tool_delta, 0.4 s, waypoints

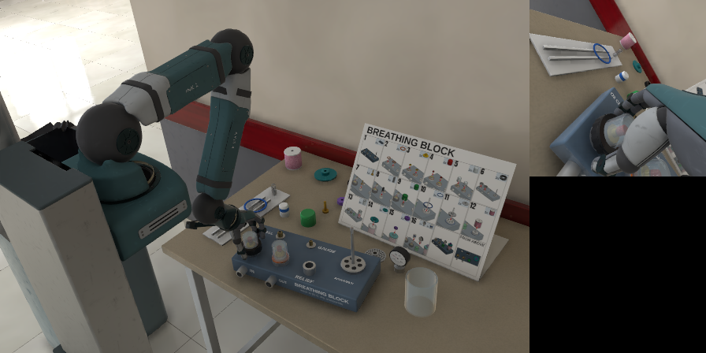R -144 921 1097, 17 98 -5, 44 -3 90, 70, tips 15 4 124, 21 89 126, 4 89 126. Base. Camera 996, -6 54 84, 99 12 0

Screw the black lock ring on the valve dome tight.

R502500499486469463500t500500500i500501500m500500500 B500500500
